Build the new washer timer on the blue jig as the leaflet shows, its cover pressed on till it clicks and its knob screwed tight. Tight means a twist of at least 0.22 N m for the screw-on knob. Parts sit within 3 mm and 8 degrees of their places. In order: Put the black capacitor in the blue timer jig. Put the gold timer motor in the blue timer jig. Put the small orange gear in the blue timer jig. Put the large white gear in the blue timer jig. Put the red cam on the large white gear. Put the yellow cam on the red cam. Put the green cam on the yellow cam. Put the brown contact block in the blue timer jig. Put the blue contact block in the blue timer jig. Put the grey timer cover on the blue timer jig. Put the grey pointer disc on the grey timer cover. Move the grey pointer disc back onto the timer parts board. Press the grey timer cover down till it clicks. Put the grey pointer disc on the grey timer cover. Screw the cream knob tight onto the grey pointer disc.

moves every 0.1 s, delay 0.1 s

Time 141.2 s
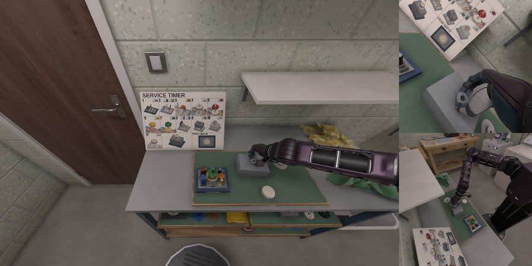C543 R558622334500600500484500599021t513521604i520554605m505555605r491534555l482533549e603548268

Ri497485495m499486494r500500498l501501498
R499498499r500500498
R499494499r500500498l500500498
R499488499
R499477500t503530487i498483494m501485494r500500498l500500498
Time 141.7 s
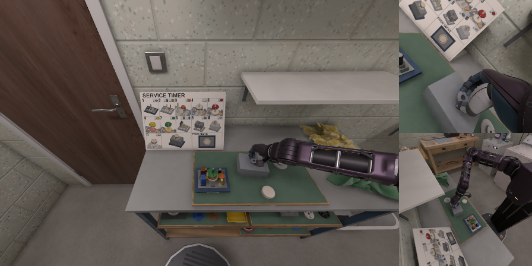C543 R558622334500600500484500599019t513523604i519555605m504556605r492534551l482534546e604548267

R498466500e501477493
R494457498e500474493
R489452496m499485493r500501498l500501498e498471493
R477451493500499500500e495472497
R465456489500498499500e490473504
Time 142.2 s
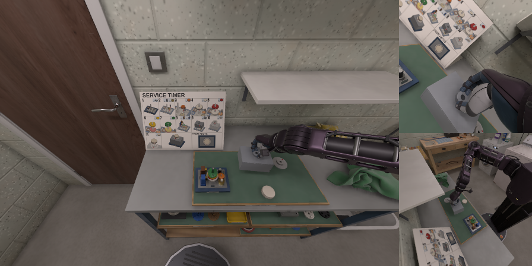C543 R556606334500600500485500599020t513523604i520555605m506556605r492534549l482534544e604538265

R449465485500496499500e483475514
R438475482500496500500r500501499e476478523
R433487481500495500500e468483531
R433497480500496500500e464489535
R440508482500496500500e464497535
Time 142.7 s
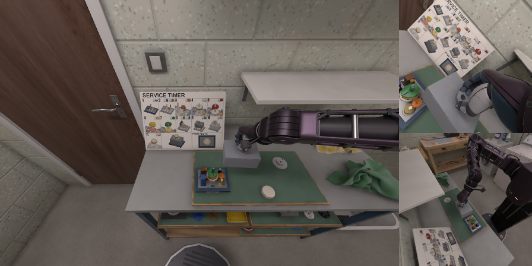C543 R533591327500600500479500598019t513523604i520555605m505556605r492535547l482535543e595527272

R450517485500497500500e467506533
R466523490500497501500e475514526
R479527493e483519520
R490523496
R496516498500500500500
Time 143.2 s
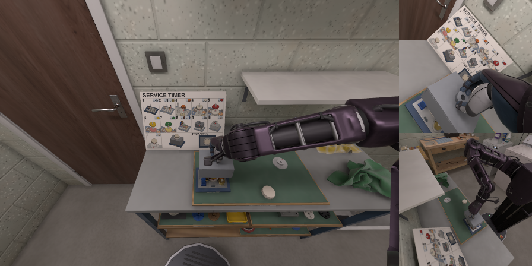C543 R512599321500600500474500597019t513523604i520555605m505556605r492536547l482535543e581530287

R499508499
hold
R499501499
Rt502530487
hold
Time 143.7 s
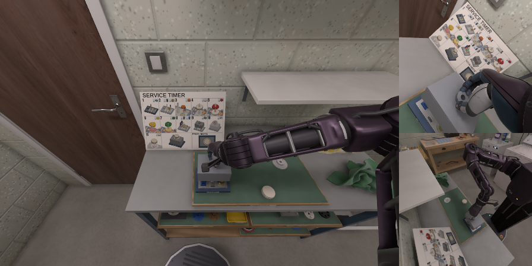C543 R512603321500600500474500597019t513523604i520555605m505556605r492536547l482535543e580533289

hold
hold
R499501500500498500500
R500502500500497500500
R500504499
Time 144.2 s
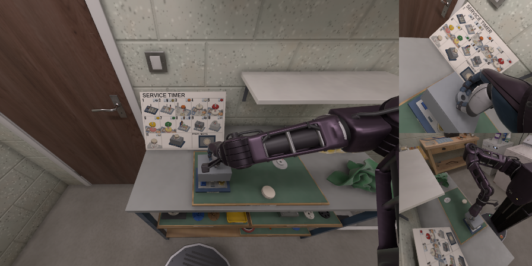C543 R512604321500600500474500596019t512523604i520555605m505556605r492536547l482535543e580534289

R499505499
R498506499
R498506500
R499506499
R499506499
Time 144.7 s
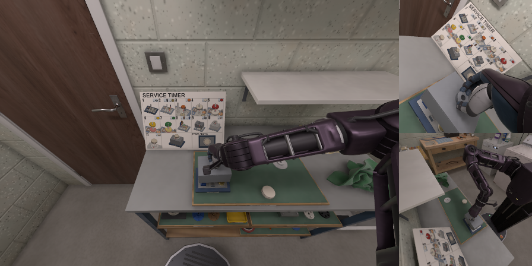C543 R512606321500600500472500596019t512523604i520555605m505556605r492536547l482535543e581536289

R499506499
R499506500
R499506500
R499506499
R499506499
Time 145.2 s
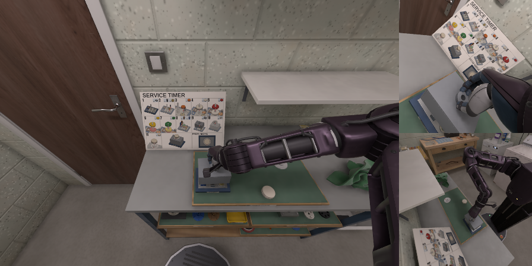C543 R512609321500600500472500596019t512523604i520555605m505556605r492536547l482535543e581539290

R499506499
R498506500
R498506500
R499506499e499502501
R499505499
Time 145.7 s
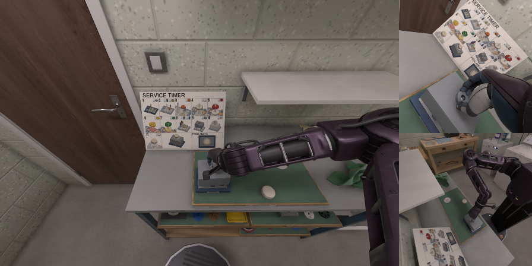C543 R512612321500600500472500596019t512523604i520555605m505556605r492536547l482535543e580541290

R499505499
R498505500
R499506500t504529487i498483493
R499506499
R499506499
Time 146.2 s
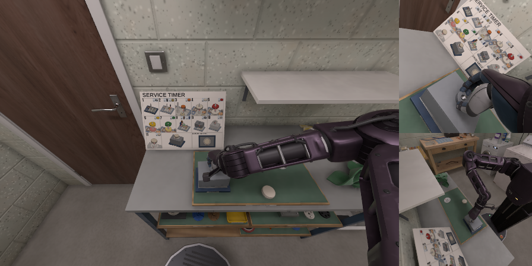C543 R512615321500600500472500596019t512523604i520554605m505556605r492536547l482535543e580543291

R499506499
R499506499
R499507499
R499507500t505531487i497485494
hold
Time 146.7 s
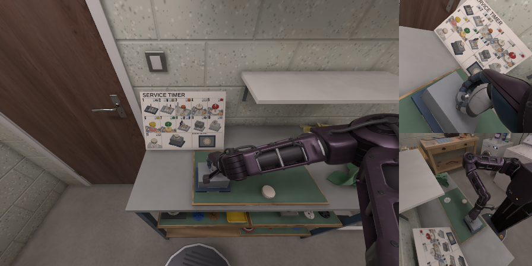C543 R512618321500600501472499596019t512522604i521553605m505555604r492536547l482535543e580545292

hold
Rt502517496i498492498m500493498
Rt499500500i500499500m500499500
R499502500t500498500i500502500m500502500
Rt500496500i501504500m500504500
Rt500490500i500511500m500511500r500500501l500500501
R500501500t501483499i500517500m500517500r500498503l501498502
R505496501500503500500t501482500i499513501m500512501r500499505l500499504
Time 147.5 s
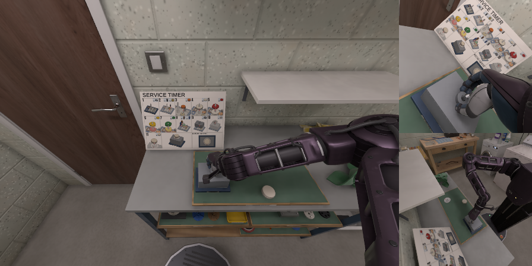C543 R512618321500600500472500596025t512520604i521556605m505558604r492536547l482535543e580545291

R513488502500508500500t501484499i499508500r500499503l500499503
R528473507500517500500t500495500r500500502e515478486
R542461511500524500500t500503501r500500502l500500501e521469478
R557461515500533499500t499506501l500500501e525472473
R568469517500539499500l500500501e526480471
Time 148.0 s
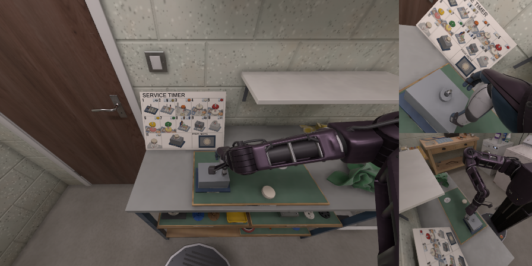C543 R519612323500600500486500599058t513501604i520571605m505572605r492534552l482533547e585539286

R574483518500543499500r500500502l500500501e519480475
R575493520500544500500t500501500l500500501e513484481
R576499520500544499500r500500502l501500502e506486487
R575503520500544499500e506497492
R576512520500544499500e504508499
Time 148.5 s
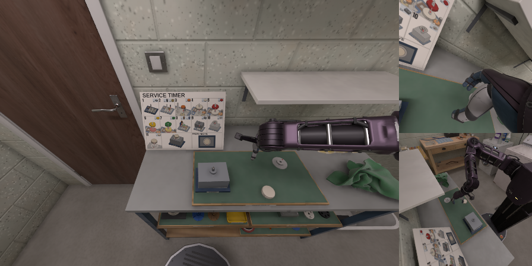C543 R555602332499600500554500584053t512507605i520572605m505572605r492534555l482533549e594531276

R574523519500543499500e502518506
R567537517500538499500e498526512
R557546515500533499500
R540548510500523499500
R525544506500515499500
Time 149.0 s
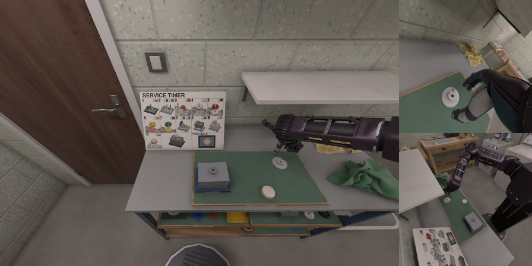C543 R589614341499600500594501533052t512507605i520572605m505572605r492534555l482533550e594539278

R512534502501507499500
R503523501
R499511499
R498504499500500499500
hold
